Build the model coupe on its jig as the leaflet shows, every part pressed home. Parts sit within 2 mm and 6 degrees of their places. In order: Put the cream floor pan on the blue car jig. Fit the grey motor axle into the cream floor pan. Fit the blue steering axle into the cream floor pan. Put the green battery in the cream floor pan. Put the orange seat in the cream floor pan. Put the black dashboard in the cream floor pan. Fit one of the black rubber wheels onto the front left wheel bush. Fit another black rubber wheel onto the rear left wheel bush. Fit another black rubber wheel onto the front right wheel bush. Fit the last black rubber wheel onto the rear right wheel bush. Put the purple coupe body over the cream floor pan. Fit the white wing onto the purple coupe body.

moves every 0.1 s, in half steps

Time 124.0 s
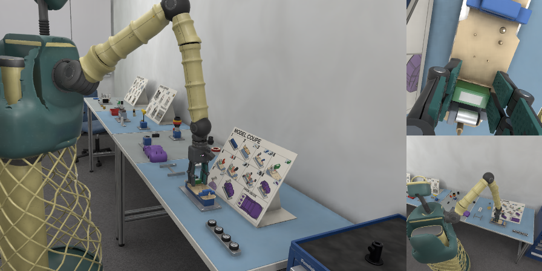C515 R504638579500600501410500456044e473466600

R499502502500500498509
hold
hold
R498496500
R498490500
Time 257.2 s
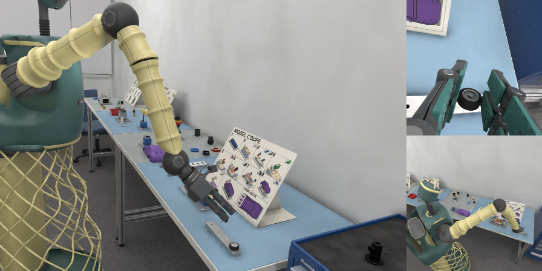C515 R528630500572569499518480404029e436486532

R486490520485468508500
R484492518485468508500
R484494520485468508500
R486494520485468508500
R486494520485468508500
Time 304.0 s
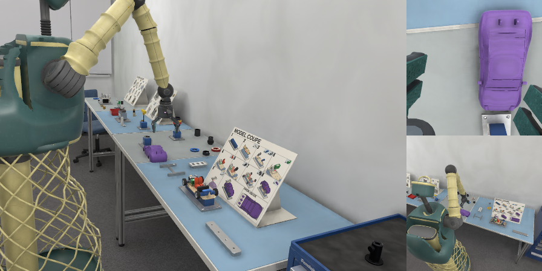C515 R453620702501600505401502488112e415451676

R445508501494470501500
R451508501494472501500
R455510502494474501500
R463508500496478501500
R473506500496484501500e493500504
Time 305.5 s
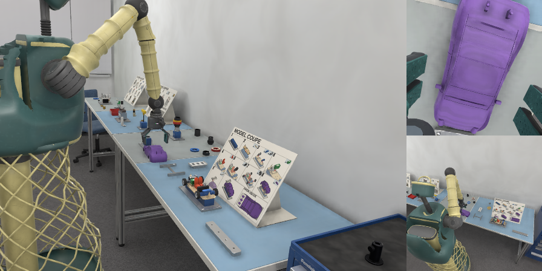C515 R441639700500600500408500462112e416462687

R503564497
R502560500
R500546500
R498532499
R498516499
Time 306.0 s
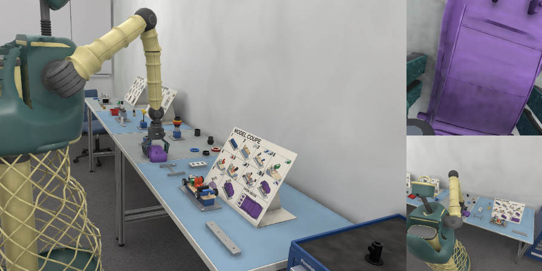C515 R442652700500600500408499462112e427475690

hold
hold
R500498500500500500471
hold
hold
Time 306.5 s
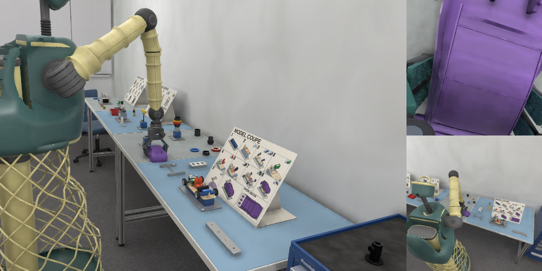C515 R442652700500600500408500462095e427475690

hold
hold
hold
R500476500
R500452500500502500500
R500444492500514500500
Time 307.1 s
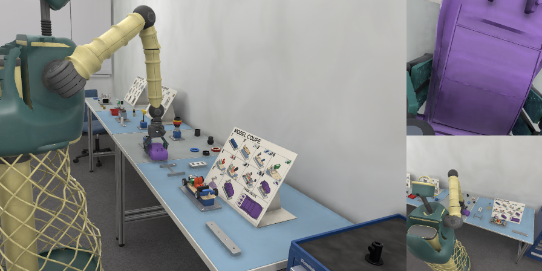C515 R442647700500600500407500462094e424470689

R501446485500528500500e460454489
R506448482500534500500
R508452482500536500500
R507454478500536500500
R508458473498536500500e472468484
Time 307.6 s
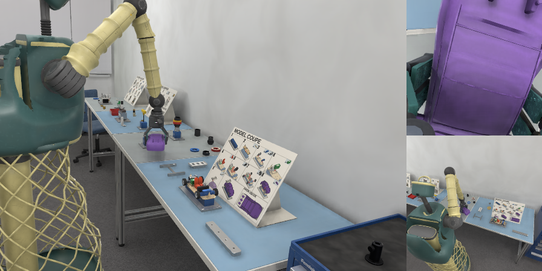C515 R443633695500600500400500493094e414459685

R513468468500536500500
R518480461500536500500
R522486454498536500500
R522490452498536500500
R522490452500534500500
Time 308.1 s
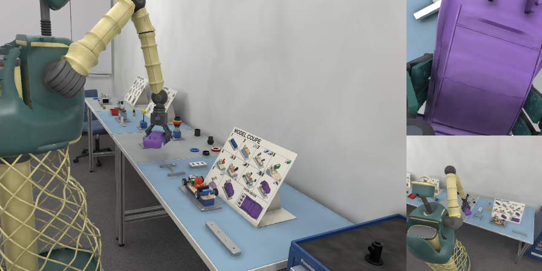C515 R448627684500600500404500528094e415454679

R521492450500534500500
R523492447500536500500
R524492451500536498500e517492477
R522492452498536499500
R521492450498536500500e514496482
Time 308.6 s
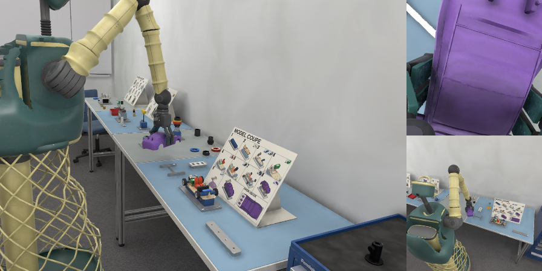C515 R454625670500600500419500559094e421451672

R523492449500536500500
R525494449500536500500
R524494451498536500500
R522492452498536499500
R522492452498536499500
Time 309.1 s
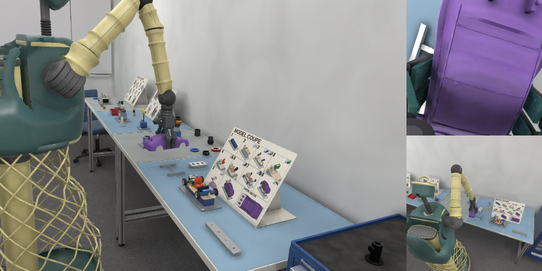C515 R461623656500600500445500584094e426451666

R524494451500536500500
R527498450500534500500
R529500448500534500500
R527500448498536500500e523508486
R526498447498536499500e522508489
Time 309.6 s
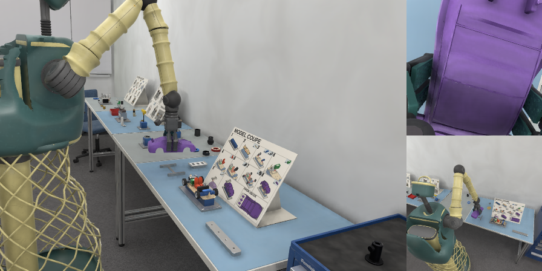C515 R468622641499600500477500597094e432452662

R528500446500536498500
R528502446500536500500
R528502446498536500500
R528502446498536499500
R526500447500536498500
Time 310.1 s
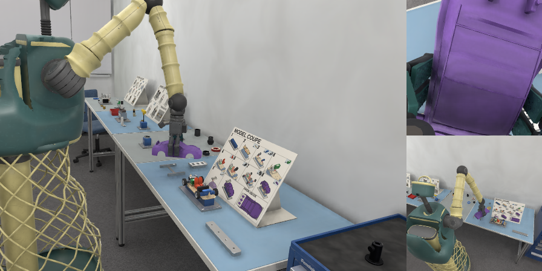C515 R476623626500600500512500599094e438456659

R525500447500534500500
R527500448500534500500
R528500452500536500500e521518493
R527500450498536500500
R529500448498536499500
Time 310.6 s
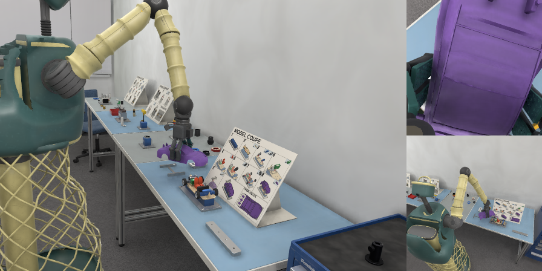C515 R484623612499600500545500589094e445462657

R527498448500536498500
R525500447500536500500e526518488
R526500447500534500500
R530500446498534500500
R539504438498534500500
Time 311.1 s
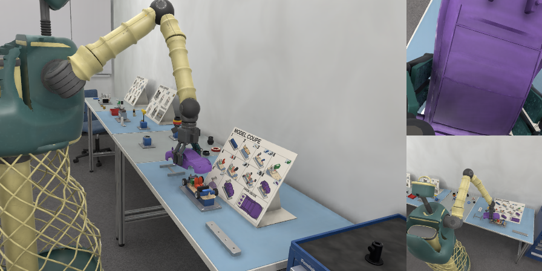C515 R492623597499600500573500568094e453468655

R545506430500532500500e543530465
R547508427501530498500
R544510432501526498500
R533508449500520500500
R525504465498514499500
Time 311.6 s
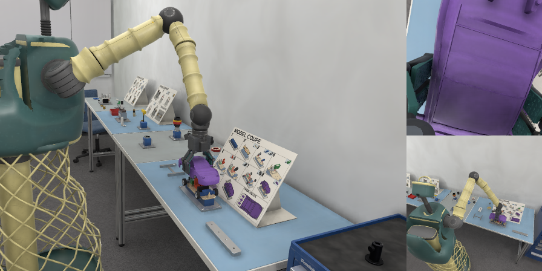C515 R504626578499600502589500546094e464477646

R510502481
hold
R498498499500500500500
hold
hold
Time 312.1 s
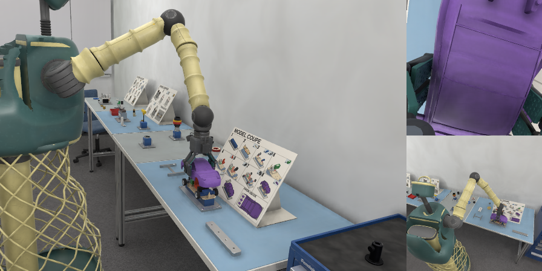C515 R505626576500600501590500544094e465479644

R501498504
hold
R499500502
R499506502
R499508504
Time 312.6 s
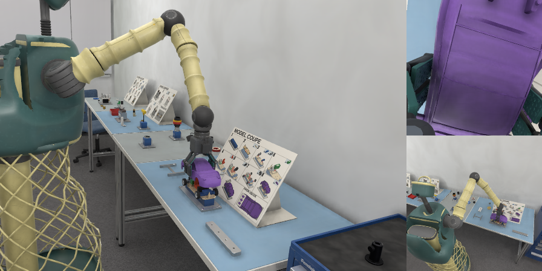C515 R505627576500600501590500544094e465479645

R499508504
R499508504
R497510503
R499510502
R499510502501500498500
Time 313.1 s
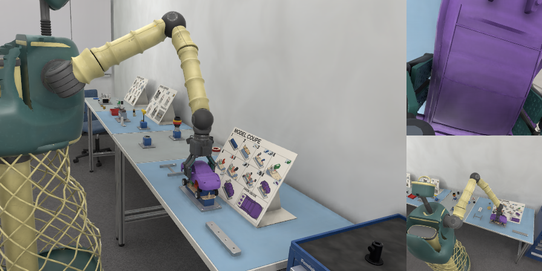C515 R505630577500600501590500544094e467481645

R498510500
R498510499
R498510500
R500510502
R500510502e505504495
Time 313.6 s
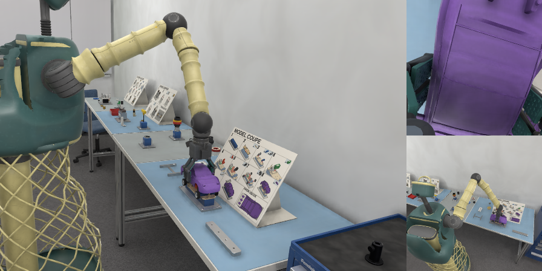C515 R505634577501600501590499544094e468482643

R498510500
R498508500
R500508502
R500510502
R499508502
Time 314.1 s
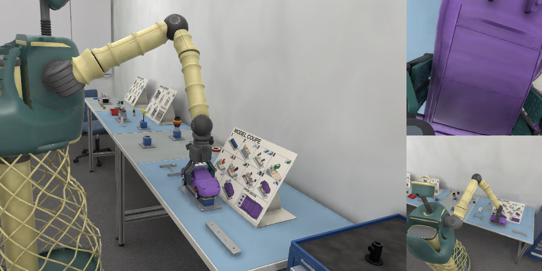C515 R505637577501600501590499544094e469484641

R498504500
hold
hold
hold
R500500498
R499504496498500500500
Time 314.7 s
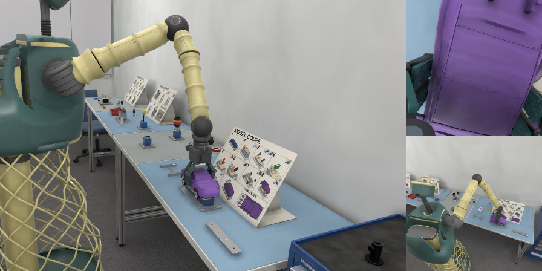C515 R505638577501600501590499544094e470484641

R499506496
R498506499
hold
hold
hold
hold
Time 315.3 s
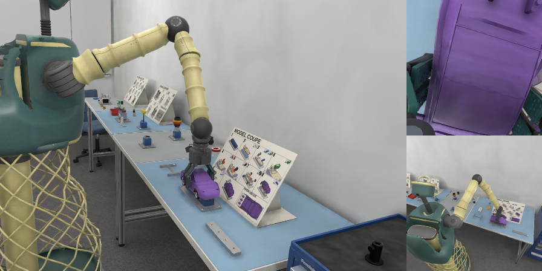C515 R505639577501600501590499544094e471486641

hold
R500500500
R500502502
R499504502
hold
R499502502
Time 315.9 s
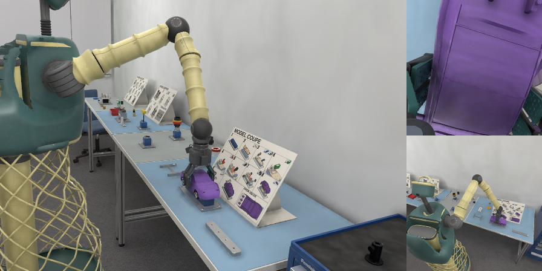C515 R505640577501600500590499544094e471486641

R500504502
R500506502
R499504502
R499502502
R499504502
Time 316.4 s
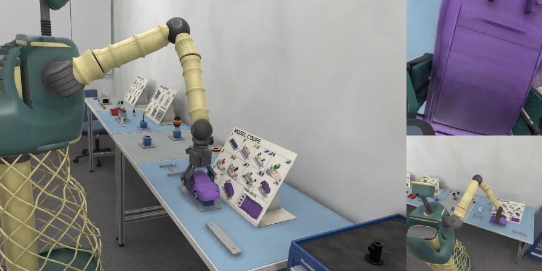C515 R505641576500600500590499544094e471487641

hold
R498498500
R499498502
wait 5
R499502502
R499506502
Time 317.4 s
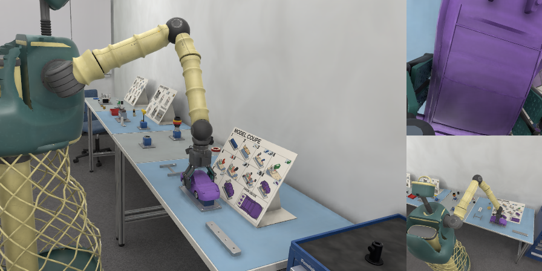C515 R505641576500600500590499544094e471487641

R499510502
hold
hold
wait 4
R497506503
R497504503
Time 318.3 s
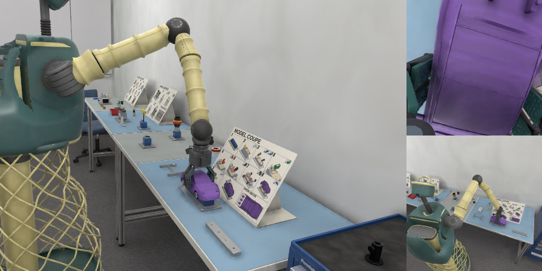C515 R505641576500600501590499544094e471487641

R497500503500500500500
R499498502
R499496502
hold
hold
R499494502
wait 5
R499498502
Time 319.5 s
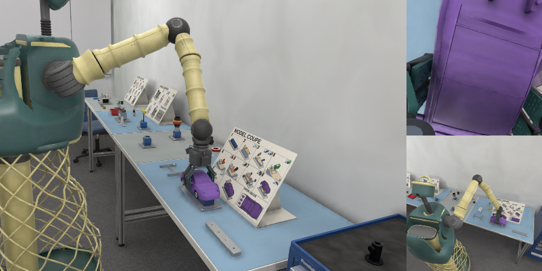C515 R505641576500600500590500544094e471487641

R497500503
hold
hold
hold
R498498500
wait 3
R499498502500500500516
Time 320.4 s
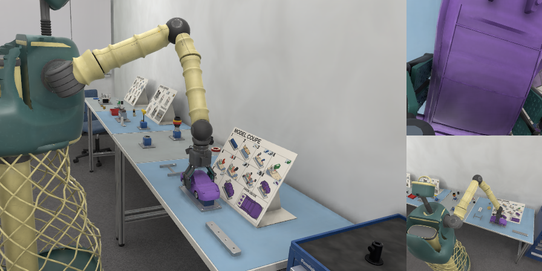C515 R505641576500600501590500544094e471487641

hold
hold
hold
hold
hold
R500480500
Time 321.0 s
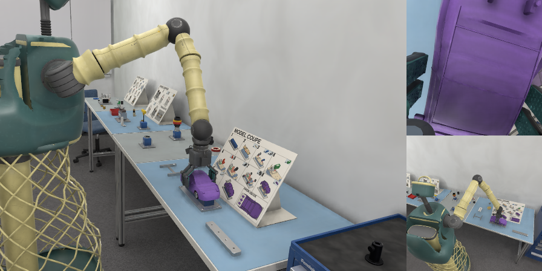C515 R505641577500600501590500544110e471487641

R499458502
R494442510
R490438521
R481454541
R472474556e461472546
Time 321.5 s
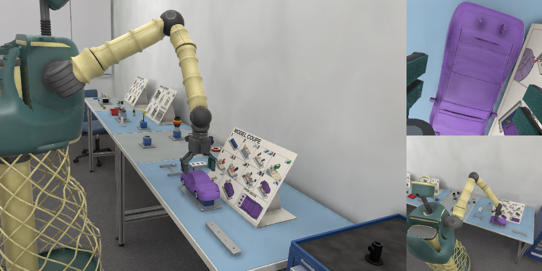C515 R503627582501600501590499544110e463478649

R475488551
R483496535
R492500518
hold
hold
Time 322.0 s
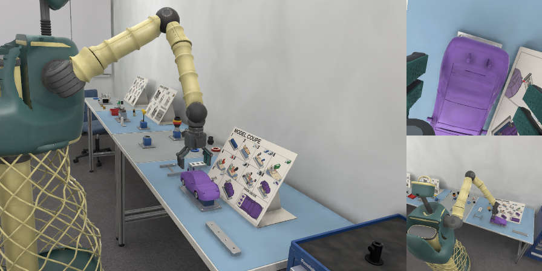C515 R499626590500600500590499544110e458476655

hold
R495500522
R491500547
R488496571498500500500e465496551
R485494586
